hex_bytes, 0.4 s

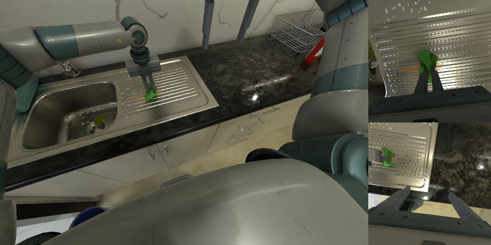R 137 215 470, 0 100 0, 94 0 34, 128. L -165 446 460, -1 100 0, 94 1 35, 12. Camera 461, 0 85 53, 100 0 0

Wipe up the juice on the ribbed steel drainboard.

8008008008008008000007F8958800800800800F43
